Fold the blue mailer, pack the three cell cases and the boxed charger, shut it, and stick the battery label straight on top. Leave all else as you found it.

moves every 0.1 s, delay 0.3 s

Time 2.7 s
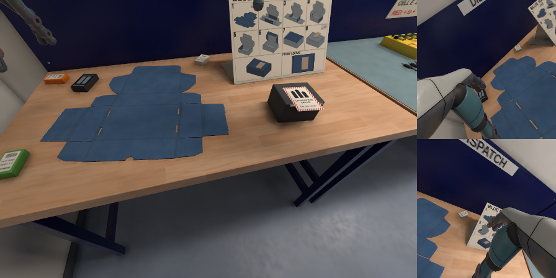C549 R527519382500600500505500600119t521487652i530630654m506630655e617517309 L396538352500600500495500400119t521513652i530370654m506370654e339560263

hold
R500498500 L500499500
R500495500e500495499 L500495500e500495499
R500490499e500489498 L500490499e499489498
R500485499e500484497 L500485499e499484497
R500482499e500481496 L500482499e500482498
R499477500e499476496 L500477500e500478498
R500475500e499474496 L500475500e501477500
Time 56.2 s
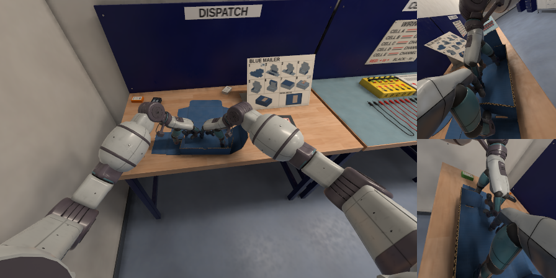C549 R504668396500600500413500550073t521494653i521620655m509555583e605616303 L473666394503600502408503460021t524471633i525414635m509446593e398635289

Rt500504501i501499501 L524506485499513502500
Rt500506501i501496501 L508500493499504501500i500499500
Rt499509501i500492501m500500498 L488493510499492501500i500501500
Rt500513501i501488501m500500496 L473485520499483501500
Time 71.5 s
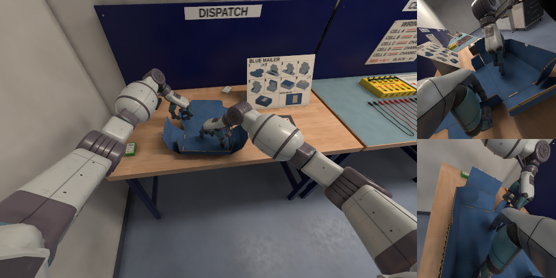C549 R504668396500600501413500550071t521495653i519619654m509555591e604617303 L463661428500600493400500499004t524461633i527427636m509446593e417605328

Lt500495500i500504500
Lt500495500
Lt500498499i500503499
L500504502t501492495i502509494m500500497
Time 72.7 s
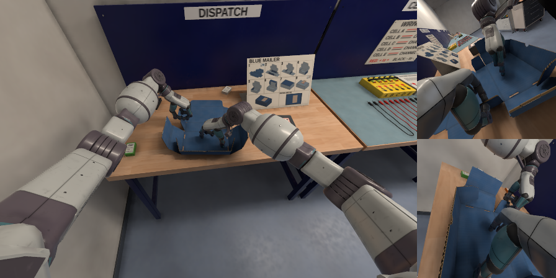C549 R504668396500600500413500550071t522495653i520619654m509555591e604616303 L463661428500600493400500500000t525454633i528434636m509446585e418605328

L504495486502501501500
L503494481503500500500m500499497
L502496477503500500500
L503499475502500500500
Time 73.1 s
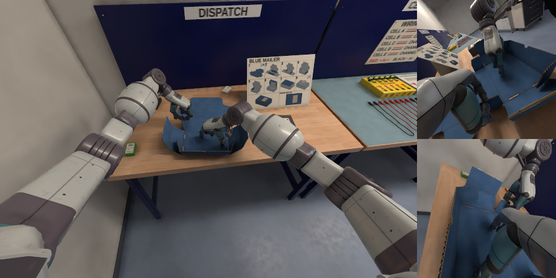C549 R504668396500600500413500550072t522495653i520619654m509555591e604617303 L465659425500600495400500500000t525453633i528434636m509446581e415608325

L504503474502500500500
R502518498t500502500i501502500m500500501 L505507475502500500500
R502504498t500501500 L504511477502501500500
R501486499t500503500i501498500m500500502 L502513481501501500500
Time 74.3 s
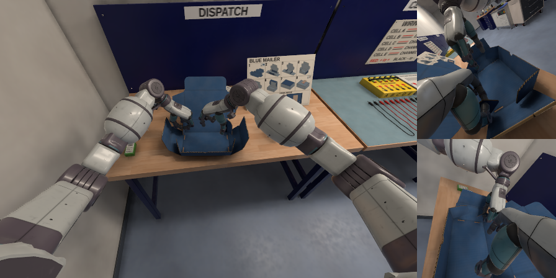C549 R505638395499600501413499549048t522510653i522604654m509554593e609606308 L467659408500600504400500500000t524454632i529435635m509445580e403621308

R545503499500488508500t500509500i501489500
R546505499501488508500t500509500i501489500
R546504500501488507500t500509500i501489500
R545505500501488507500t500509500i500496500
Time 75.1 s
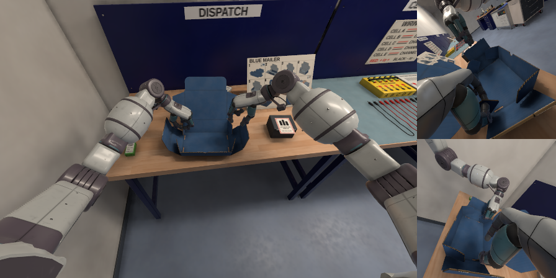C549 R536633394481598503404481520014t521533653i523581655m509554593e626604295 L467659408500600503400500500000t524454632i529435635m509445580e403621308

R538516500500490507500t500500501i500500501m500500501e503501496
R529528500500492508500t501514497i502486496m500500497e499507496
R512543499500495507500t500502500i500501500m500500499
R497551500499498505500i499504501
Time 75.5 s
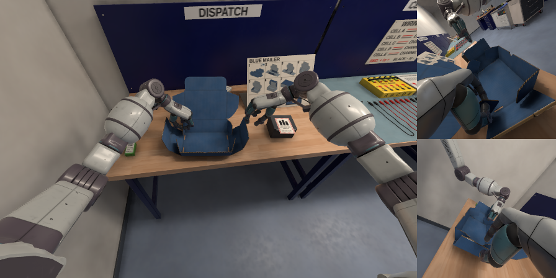C549 R553635394470595502405470504011t521535653i523579655m509554593e629604292 L467659408500600503400500500000t524454632i529435635m509445580e402621308

R491538500499500502500m500500502
hold
R499502501i500501500
hold
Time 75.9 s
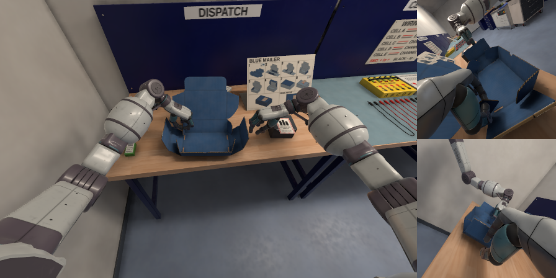C549 R555651393462592500408462500008t521538653i523578655m509554592e625611290 L467659407500600503400500500000t524454632i529435635m509445580e402621308

hold
hold
R500501500
R500500499
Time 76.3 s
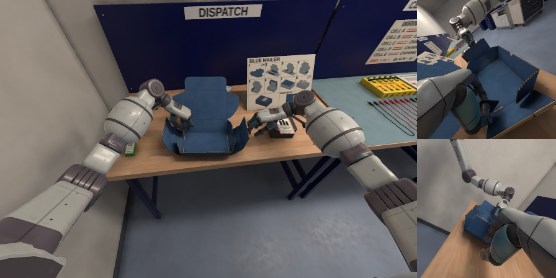C549 R555651393463593500407463500009t521537653i523579655m509554593e624611290 L467659408500600503400500500000t524454632i529435635m509445580e402621308

hold
hold
hold
R490498492500499503500
R479495484500499506500 L500507499500500501500
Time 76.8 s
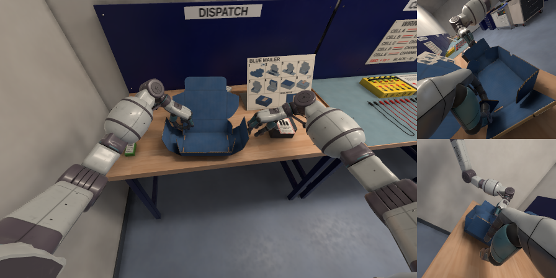C549 R555651393463593500407463500009t521537653i523579655m509554593e625611290 L467659408500600503400500500000t524454632i529435635m509445580e402621308

R473493486500499508500 L500509492501500504500
R474492495500500509500 L500511486501499508500
R473494500499500509500e489509502 L500513485501499511500
R473497501499500509500 L499512488501499512500
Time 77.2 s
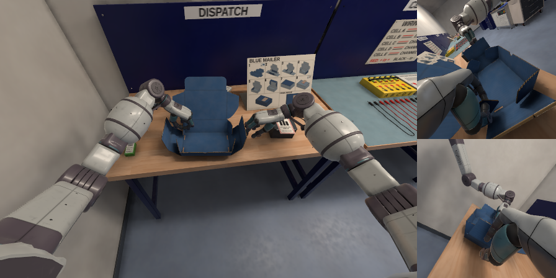C549 R548649388457590500410457499009t521537653i523578655m509554593e625614287 L467659407498600504400498500000t524454632i529435635m509445580e402621307

R472500501500500509500 L499514490501499511500
R473504500500500509500i500501500 L500515491500500508500
R478506500500500503500 L499517493500500505500
R485507500500501497500t500499500i499503500 L499516497
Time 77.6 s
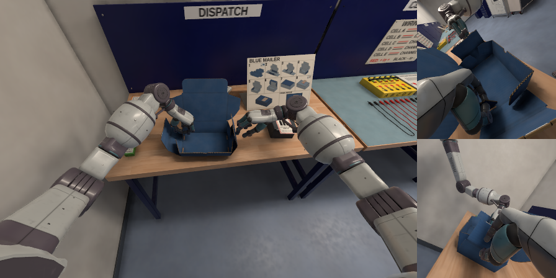C549 R536646388445584500416445499009t521537653i524578655m509554593e619618287 L466662402483598507401483498000t526455633i529435635m509445580e399622305

R492503498499507493500t500497500i499505500 L499512499
R497503493498513491500t500499500i499504500 L499509500
R500501491497517491500t500496500i499508500
R499500491497518491500t500498500i499505501e527492478 L499508500
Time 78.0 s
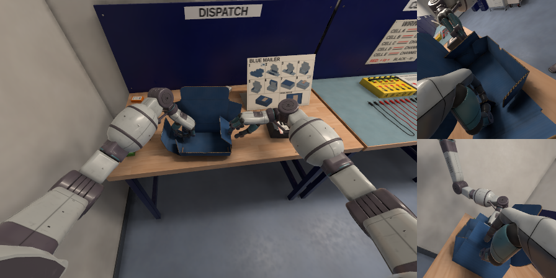C549 R530648388447585501415447503010t521536653i523579654m509554593e618620287 L467666400480598508402480498000t526455633i529436634m509445580e399623304

R498501492498518491500t500495500i499508500e525490481
R498501493498517491500t500498500i499505501e522489484
R498502492497517492500t501495500i499508500e519489487
R498501492497518492500t500498500i499505500e516490489
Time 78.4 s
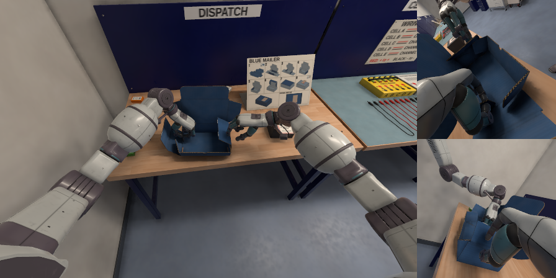C549 R530648385460591509413459526016t521533653i523585655m509554593e628617279 L467666400480598508402480498000t526456633i529436634m509445580e399623304

R497502492498518493500t500495500i499508500
R496502492498518494500t500498500i499504500
R495502492498518496500t500495500i499507500
R494502493499519497500t500497500i499504500
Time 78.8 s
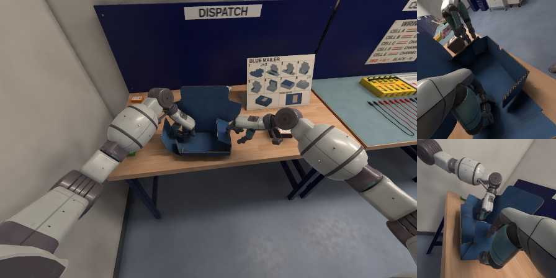C549 R530648382473595514418470549023t521529653i522591655m509554593e634613275 L467666401480598508402480498000t526456633i529436634m509445579e399623304

R493503492500519498500t500494500i499506500 Li502515492m500499499
R492503492500520499500t500497500i499504500
R491503492500520499500t500494500i499507500
R491503493500520499500t500497500i499504500
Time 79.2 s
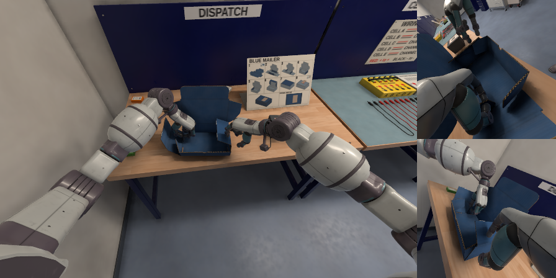C549 R529648379481596519433473569030t521524653i521596654m509554593e633617269 L467666401480598507402480498000t526456633i529436634m509445579e399623304

R492503493499519499500t500494500i500507500
R493504493499519499500t500497500i500504500
R493504494501519499500t500495500i500506500
R493505495503518500500t500493500i501507500
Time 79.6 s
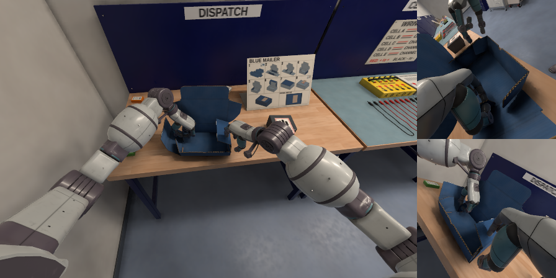C549 R526648375487596523455473585038t521519653i520602654m509554593e625629263 L467666401480598507402480497000t526456633i529436634m509444579e399623304

R493506496506517500500t500493500i501507500
R494507497509515501500
R494508498513513501500i501502500
R494509500515511501500i501499500
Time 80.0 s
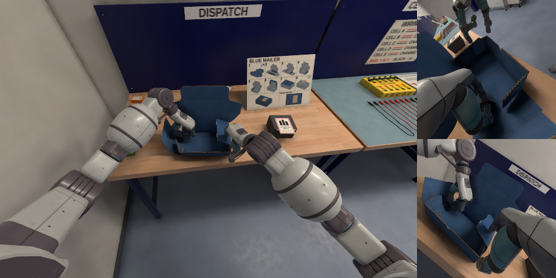C549 R524649373492595530478469593050t521512653i521610654m509554593e613640256 L467666400480598507402480498000t526456633i529436634m509444579e399623304

R494507506510511500500i501498500e470519481
R495504513504511500500i500497500
R494501517498513499500i500497500
R492501516494515499500i500497500
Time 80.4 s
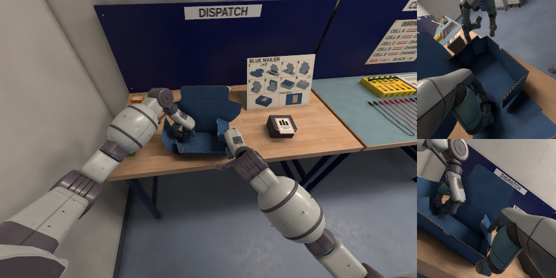C549 R522651373496589545492454589053t521510653i521612654m509554593e604647246 L467666401480598508402480497000t526456633i529436634m509444579e399623304

R491500514492516500500t501503500i501495501m500500499
R491501514492516501500t501509500i501491501m500500496
R491502513493515501500t501511500i501489501e460504522
R492503512494512500500t501508500i500494500m500500496e474499524
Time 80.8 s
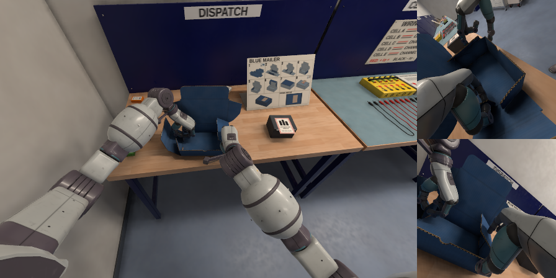C549 R519651379504590543509457590052t521509653i521608654m509554593e589653249 L467666400480598508402480497000t526456633i529436634m509444579e399623304

R495503508496507499500t502507500i501495500m500500496e488498518
R498503505m500500496e495499509
R500503502499501500500t502504500i500498500m500500496e498500502
Rt502503500e499500501
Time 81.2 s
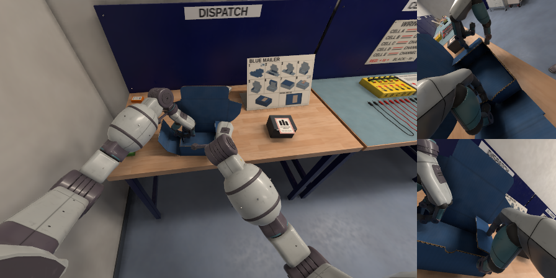C549 R517651382510594534527465590042t519515653i521600655m509554588e573655259 L467666401480598507402480498000t526456633i529436634m509444579e399623304

Rt502502500i500499500m500500501
Lt499483491i502514492
Ri501500500m500500503
R500503503t502501500m500500503
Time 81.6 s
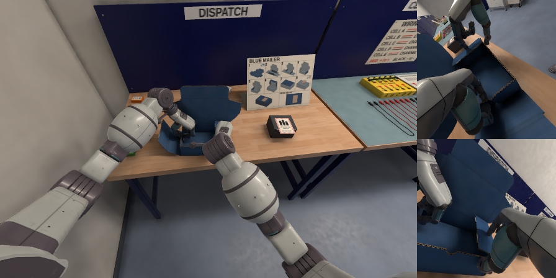C549 R517651382510594533528465589042t519515653i521600655m509554585e572655259 L467666400480598507402480497000t526456633i529436634m509444579e399623304

R500506503496500501500m500500503e504497506 L499507501
R500508503494499502500m500500503e507495512 L499505502
R501509503492499502500t502501500e510493514 L499504503
R502510502492500502500e509494513 L500503503
Ri500499500m500500501e505495509
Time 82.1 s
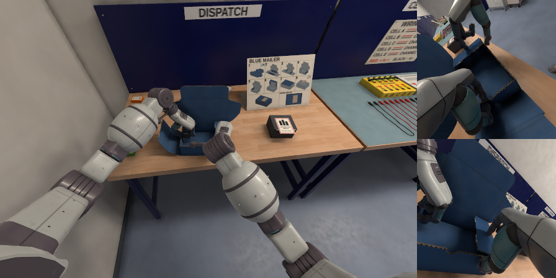C549 R516652383509595530528468591042t520515653i522601655m509554589e574654261 L467666401480598507402480498000t526456633i528436635m509444579e399623304

hold
hold
hold
R503506502497500501500 L500502501
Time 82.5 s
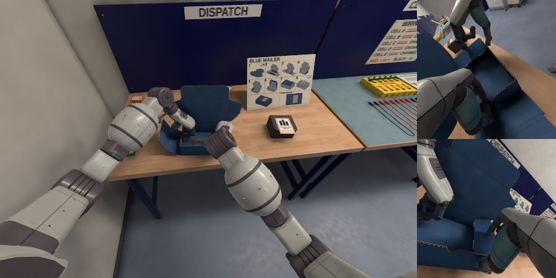C549 R517653382507597525528474592042t521515653i522602655m509554591e576652264 L467666401480598507402480498000t525456633i528436635m509444579e400623304

R505507502496501501500 L500500501
R508508502i500499500
R510508501
R512508500
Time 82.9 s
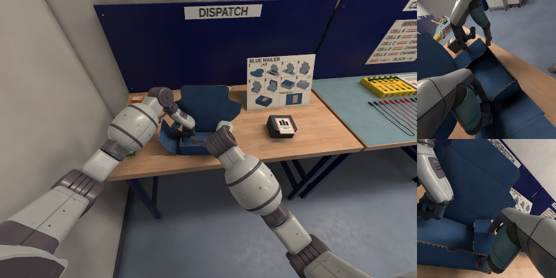C549 R517654382507597523529476593043t521515653i522602655m509554591e576652265 L467665401480598507402480498000t525455633i528436635m509444579e400623304

R511509500
R508509500
hold
Rt500495500i498503500
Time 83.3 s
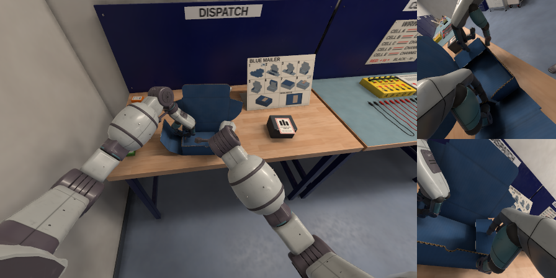C549 R520654383507597523529476593043t521515653i523603655m509554591e578652264 L467665401480598507402480498000t524456633i528435635m509444579e400623305

hold
R505509501 L499502502t501487493i502512493
R505510501m500500502 L499497502t500495498i500504498
R505511501t500498500i497502500 L500492501t500501500i500500501
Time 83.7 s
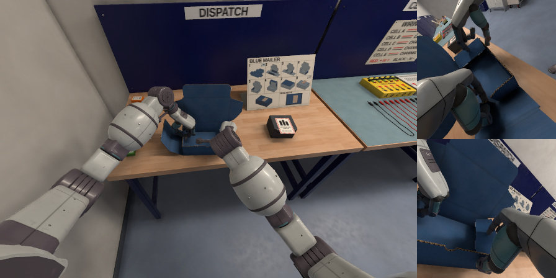C549 R521654383507597524528475593046t521512653i523604655m509554591e579652263 L467665401480598507402480498000t524456633i528435635m509444579e400623305

R504511501t500499500i498501500 L500490501i500499500
Ri499499500 L501488502t501501500
L501473502i500499499
Ri500497501 L504455502t500503499i500498499
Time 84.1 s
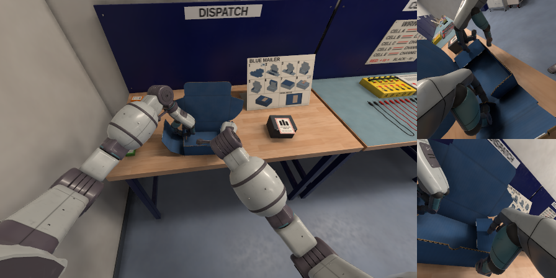C549 R521655383507597524528475592051t521510653i521608654m509554593e579652263 L467662401480598507402480498000t523457634i528434636m509444579e399622305

R502509502i501496501 L510446502t500506500i499491499m500501504
Ri501495501 L516451502t500505500i498490500m500502508
L513470502t500502500m500502509
Ri501495501 L506489502t500499500i499498500m500501509
